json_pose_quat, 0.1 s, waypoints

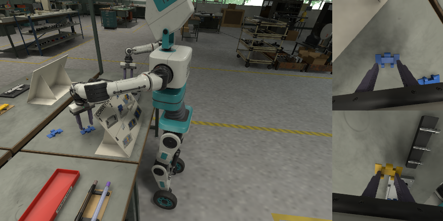R 472 -263 84, -6 34 -94, -99 -16 0, 42. L 485 319 42, 8 -4 -100, 43 90 0, 56. Base. Camera -179 1039 736, 19 -82 -55, -97 -25 5
{"right": {"position": [0.472, -0.263, 0.084], "rotation": [0.112, -0.750, 0.638, 0.133], "gripper": 0.042}, "left": {"position": [0.485, 0.319, 0.042], "rotation": [0.041, 0.219, 0.975, -0.010], "gripper": 0.056}, "base": [0.000, 0.000, 0.000]}

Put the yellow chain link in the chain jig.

{"right": {"position": [0.473, -0.262, 0.084], "rotation": [0.112, -0.750, 0.638, 0.132], "gripper": 0.030}, "left": {"position": [0.485, 0.318, 0.021], "rotation": [0.041, 0.236, 0.971, -0.011]}, "base": [0.001, 0.000, 0.000]}
